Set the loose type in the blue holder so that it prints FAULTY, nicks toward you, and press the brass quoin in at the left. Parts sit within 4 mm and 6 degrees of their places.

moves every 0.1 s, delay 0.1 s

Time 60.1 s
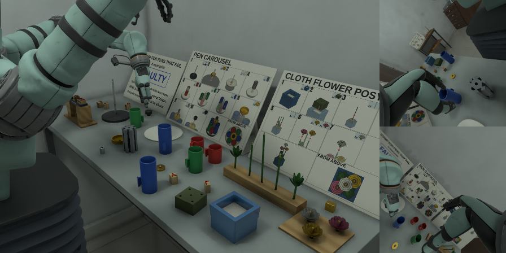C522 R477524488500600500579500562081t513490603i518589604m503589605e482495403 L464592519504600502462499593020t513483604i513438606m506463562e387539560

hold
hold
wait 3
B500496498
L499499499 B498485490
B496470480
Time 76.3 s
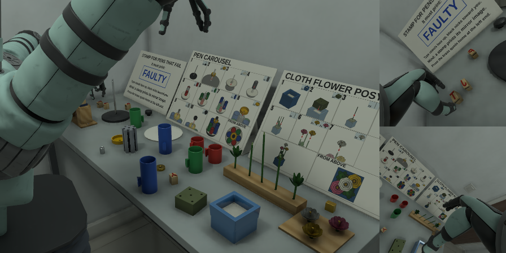C522 R499524443500600500587500549081t513490603i518589604m503589605e492495358 L398619620500600500437500423025t513486604i513435606m505464562e368547538

L501504498
L502507498500499500500
L502509497
L501508497
L500507498
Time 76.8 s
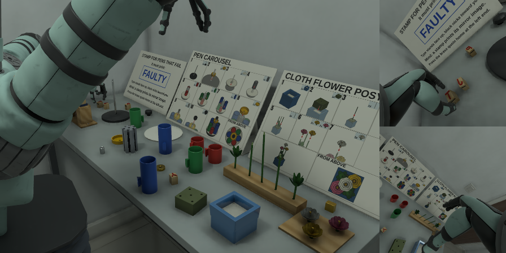C522 R499524443500600500587500549081t513490603i518589604m503589605e492495358 L399624620500600500437500422025t513486604i513435606m505464562e370550538

L499505499
L500502499
L500500498
hold
hold
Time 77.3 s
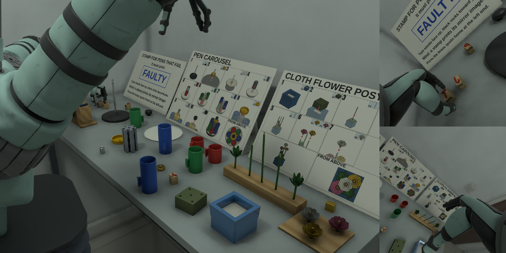C522 R499524443500600500587500549081t513490603i518589604m503589605e492495358 L399627620500600500437500422025t513486604i513435606m505464562e370552538

hold
L500498498500499500500t500495500i500507499
hold
Lt500495500i500506500
Lt500496500i500504500
Lt500496500i500504500
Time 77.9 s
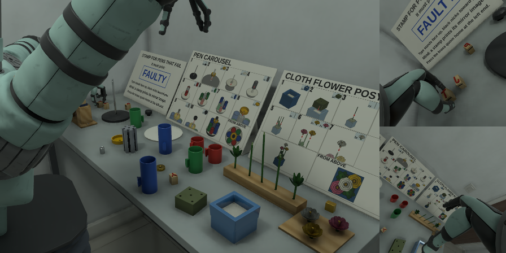C522 R499524443500600500587500549081t513490603i518589604m503589605e492495358 L399627620500600499438500422016t513481604i513442605m505464562e370552538

Lt500496500i500505500
Lt500496500i500505500
Lt500496500i500505500
Lt500499500i500501500
L500497498t500496499i501505499
L500492498t500491498i501509497m500500498
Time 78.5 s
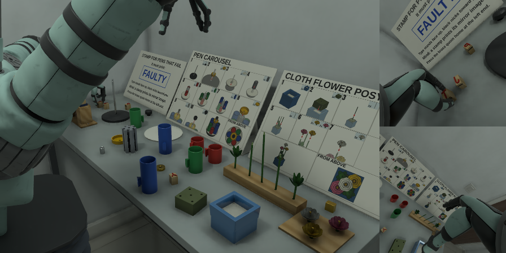C522 R499524443500600500587500549081t513490603i518589604m503589605e492495358 L399627620500600499438500422011t513478605i513446606m505464562e370551538

L499486498t501489497i502511496m500500497
L499477498
L499469496501501500500t501488497i502511497m500500497
L497460491501502500500
L494456485500502500500m500500497
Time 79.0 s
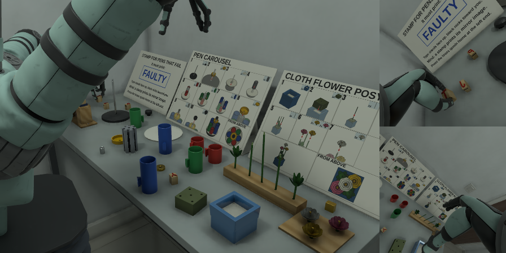C522 R499524443500600500587500549081t513490603i518589604m503589605e492495358 L399616619500600500437500422009t513477604i514447605m505463558e365542536

L490458477499503500500
L486464470499505500500
L484472463499506500500m500500498
L482480458499507500500
L481487456499507500500
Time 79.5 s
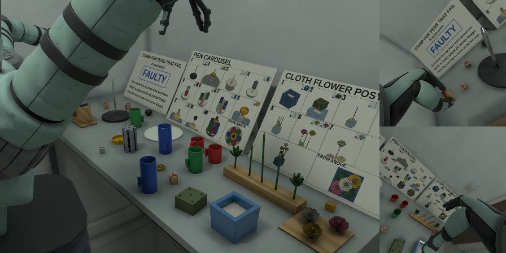C522 R499524443500600500587500549081t513490603i518589604m503589605e492495358 L392598605500600501431500427009t513477604i513447605m505463555e342532524

L481495456499507500500t502488497m500499498e465500472
L485504463499507499500e473504477
L489511472499505499500
L493514484498503500500
L497513494
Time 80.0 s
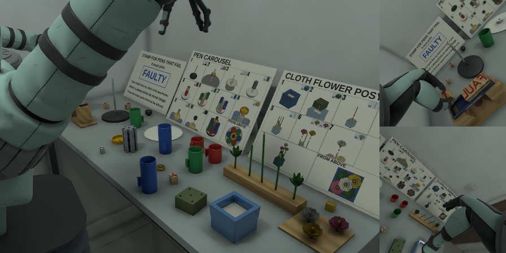C522 R499524443500600500587500549081t513490603i518589604m503589605e492495359 L384600586500600501424501435010t513477605i513447605m505462553e329533513

L500506499
L500500499
hold
hold
hold
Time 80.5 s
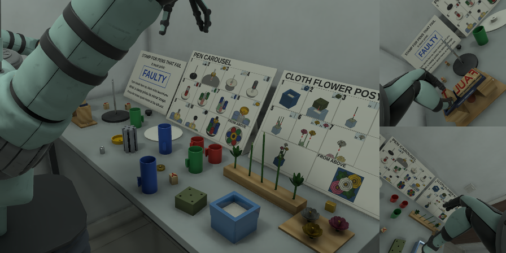C522 R499524443500600500587500549081t513490603i518589604m503589605e492495358 L384603586500600500423500436010t513477605i513447605m505462553e330533513

hold
L502500499500499500500
L503502498501498500500
L502502497
L501501498
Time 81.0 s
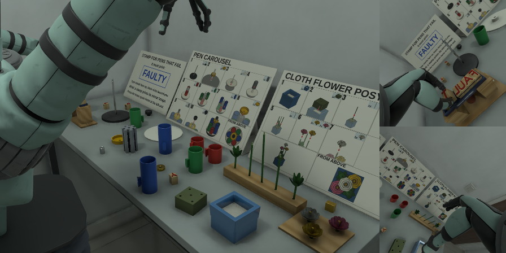C522 R499524443500600500587500549081t513490603i518589604m503589605e492495358 L385604586500600500424500435010t513477605i513447605m505462553e330533514

L500501499
L499501499
L499502499
L500502498
L500503498
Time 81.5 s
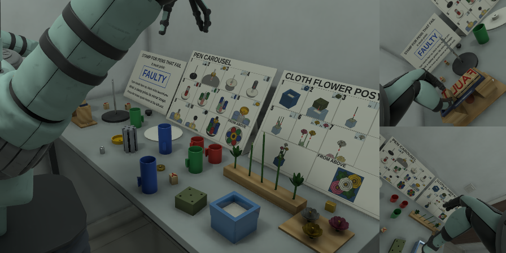C522 R499524443500600500587500549081t513490603i518589604m503589605e492495358 L385606586500600500424500435010t513477605i513447605m505462553e331533514

L500504498
L501502498
L501500497
hold
L500499498
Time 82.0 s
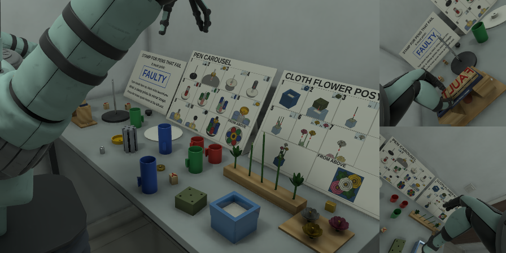C522 R499524443500600500587500549081t513490603i518589604m503589605e492495358 L385608585500600500424500435010t513477605i513447605m505462553e331533515

hold
hold
Lt501491498i501508498
L500499499500499500500t500497499i500503499
Lt500501500i500499500
Lt500501500i500499500
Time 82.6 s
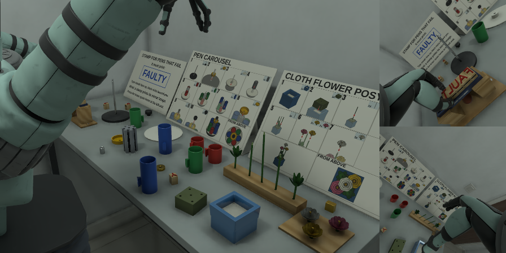C522 R499524443500600500587500549081t513490603i518589604m503589605e492495359 L385608585500600500425500434012t513478605i513446606m505462553e331533515

Lt500502500i500498500
L499497499t500502500i500498500
L499492498t500506500i500493500m500500501
L500486497500501500500t500508500i500491500m500501505
L505479493500503500500t500506500m500501506
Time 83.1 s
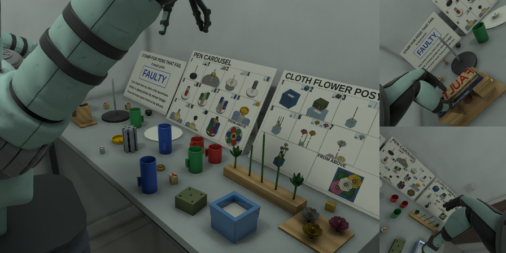C522 R499524443500600500587500549081t513490603i518589604m503589605e492495358 L385604585500600500424500435021t513484605i513438606m505463556e331533514

L511475486500506500500t500503500m500501506e494499493
L521479474500511500500m500500505e494500493
L530486464500515500500e497499496
L534491459500517500500e500498499
L536494457499518500500e502499502
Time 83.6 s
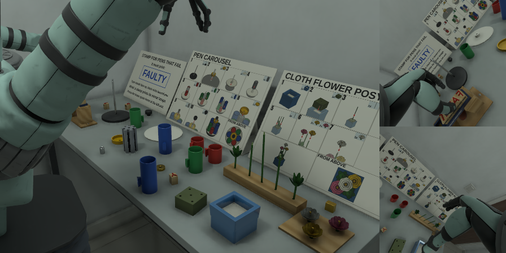C522 R499524443500600500587500549081t513490603i518589604m503589605e492495359 L398597570499600501412500452024t513486605i513436606m505464562e328531510

L536496457499519499500e504500505
L536497458499519499500e507501508
L536498457499518499500e510501511
L536499457499518500500e513500514
L536499457500519500500e516500516
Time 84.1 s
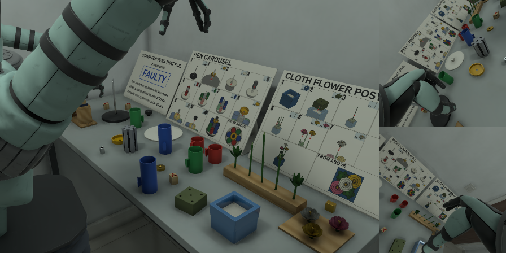C522 R499524443500600500587500549081t513490603i518589604m503589605e492495359 L417596548499600500401500484024t513486605i513436606m505463562e332531515

L536499457500519499500
L536499457499518499500
L536500457499518500500
L535500457499518500500
L535500458500518499500
